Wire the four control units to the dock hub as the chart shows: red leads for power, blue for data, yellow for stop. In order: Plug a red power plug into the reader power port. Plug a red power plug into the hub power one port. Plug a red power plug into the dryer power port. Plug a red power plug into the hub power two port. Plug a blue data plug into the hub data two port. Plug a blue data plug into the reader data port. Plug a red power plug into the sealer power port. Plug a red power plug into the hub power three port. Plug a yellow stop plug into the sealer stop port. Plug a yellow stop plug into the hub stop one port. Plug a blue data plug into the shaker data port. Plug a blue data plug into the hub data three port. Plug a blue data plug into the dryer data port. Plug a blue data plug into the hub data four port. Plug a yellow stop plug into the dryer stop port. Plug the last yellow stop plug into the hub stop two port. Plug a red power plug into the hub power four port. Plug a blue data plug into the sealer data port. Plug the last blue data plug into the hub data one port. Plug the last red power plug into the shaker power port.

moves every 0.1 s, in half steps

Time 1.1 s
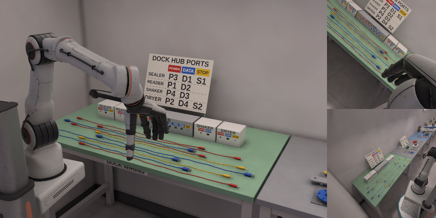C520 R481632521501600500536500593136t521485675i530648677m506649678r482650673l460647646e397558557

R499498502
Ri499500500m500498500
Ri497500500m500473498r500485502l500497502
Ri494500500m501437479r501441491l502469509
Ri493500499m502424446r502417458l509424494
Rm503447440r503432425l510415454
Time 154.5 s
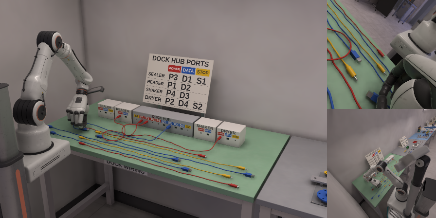C520 R383704721499600494491494401000t525559651i527575652m509561599r486557589l470556580e361574683

R501504503470500502500t499492503m500500503r500500503l500498504
R500506500476500500500i498507504r499501504
R499506497487500501500i499504502m499500503r500500502l500500502
Rm499500503r500500502
Rm500501503
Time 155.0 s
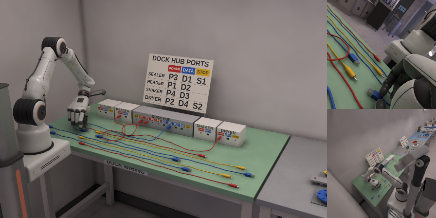C520 R383705721498597477491477403000t524551654i526583657m509561604r486557593l469555585e363583692

R501498498500500500500
R501498498t500501500i500499499
hold
hold
hold
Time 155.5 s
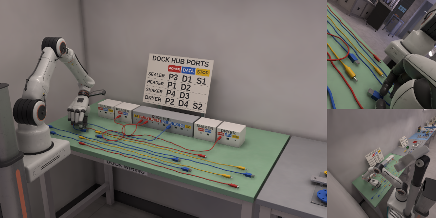C520 R383705721498597477491477403000t524552654i526583656m509562606r486557594l469555585e363583692

R499500497496500499500
R499500497493500500500
R501500498492500502500
R501500498490500501500
R499500494492500502500
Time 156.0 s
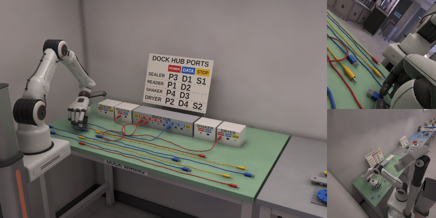C520 R383705720497595469491469405000t524552654i526583656m509562606r486557594l469555585e364586695

R499500494494500501500
R500502493498500499500
hold
R501502496503500499500
R501502496
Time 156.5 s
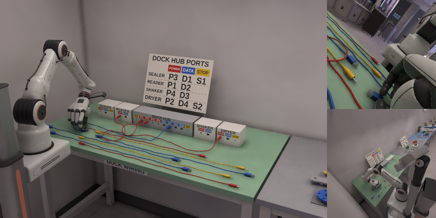C520 R382706719497595469491469405000t524552654i526582656m509562606r486557594l469555585e364587696

R501502496502500501500
Ri500499501
Rt501501501i500498501
hold
hold
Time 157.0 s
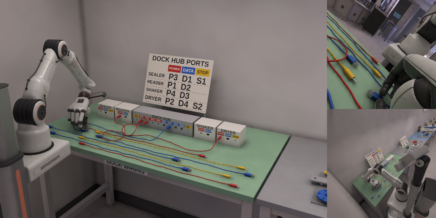C520 R382705719497595470491469405000t525553655i526581657m509562606r486557594l469555585e364586695

R500502500496500499500
R499500502492500502500i499499501
R499500502489500502500i499499500
R500500500489500502500t499499500
R499502497
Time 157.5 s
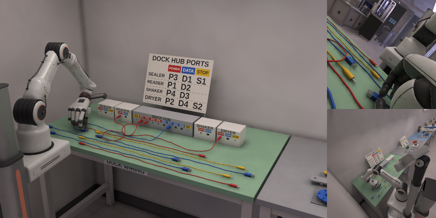C520 R382705719496593462491462408000t525554655i526581657m509562606r486557594l469555585e364590699

R500502493500500500500t499498500
R500504493506500499500i500500499
R500506493508500498500
R499504494
Ri500500501
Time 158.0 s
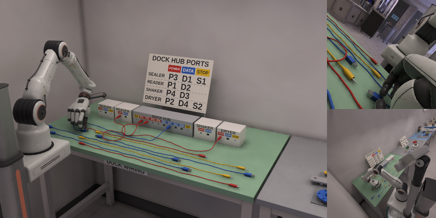C520 R382706719497594467491467406000t525552655i526581656m509562606r486557594l469555585e364588697

hold
hold
R501500498497498501500t499499500
R502498501494498501500
R500498500
hold
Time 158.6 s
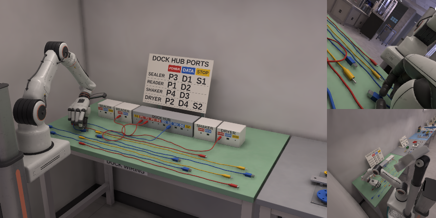C520 R382705719497594465491465407000t524552654i526581657m509562606r486557594l469555585e364589698

R499498494500500500500t500499500
R500500493
hold
R501502496
R499504497503500499500
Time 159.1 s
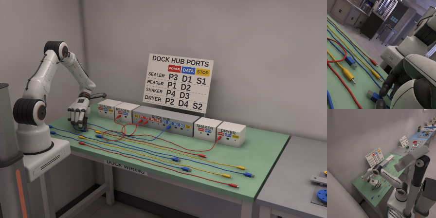C520 R382705719497594465491465407000t524551654i526581657m509562606r486557594l469555585e364588697

R499506497507500500500t500501500
hold
hold
R499504497500500500500
Rt501501501
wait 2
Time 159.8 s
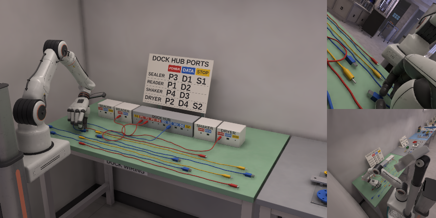C520 R382705719497595468491468406000t524552655i526581656m509562606r486557594l469555585e363587696

R501504496502500501500
R502504494504500501500
R503504492507500500500t500501499
R502504489510500499500i499499501
R502504489510500499500
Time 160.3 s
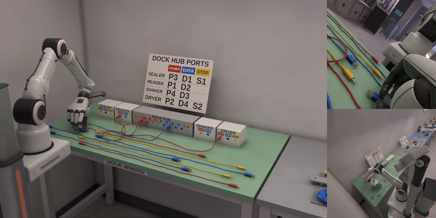C520 R382706718498596473491473404000t524551655i526581656m509562606r486557594l469555585e363584693

R503504488512500501500
R503504488512500501500t501503499i499501502
R503504488514500500500
R502506489517500500500i499502503
R502506489517500500500t501503498
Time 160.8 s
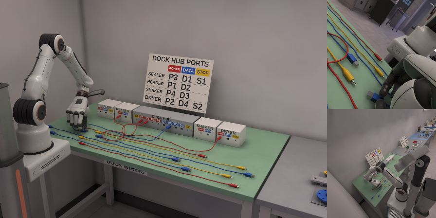C520 R383705717499599485490485402000t524551655i526579655m509562606r486557594l469555585e362577687

R504506491514500500500i499503504
R503508492512500501500t501504498
Ri498504504
Ri498505505
Rt501504498i498506505
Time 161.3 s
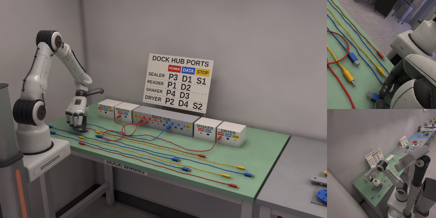C520 R383705717500600493490493401000t524551655i526579655m509562606r486557594l469555585e361573682

hold
Rt501504498i498506506
Ri498507506
hold
Rt500504499
